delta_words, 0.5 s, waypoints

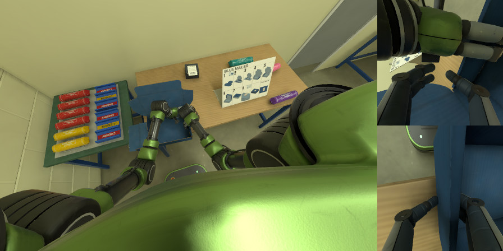R 3 869 377, -21 98 -5, -94 -22 -26, 4, tips 0 -10 143, 12 11 145, -12 10 145. L -10 768 443, 81 47 34, -44 88 -18, 20, tips 0 19 146, 12 -18 146, -12 -18 146. Base. Camera 892, 0 91 41, 100 0 0

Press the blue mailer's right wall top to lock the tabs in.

R right 0 tipaway 0 close 4t500503499i500489495m500492496 L right 3 down 33 near 1 cw 2 open 1t500500500i500500500m500500500 B500500500
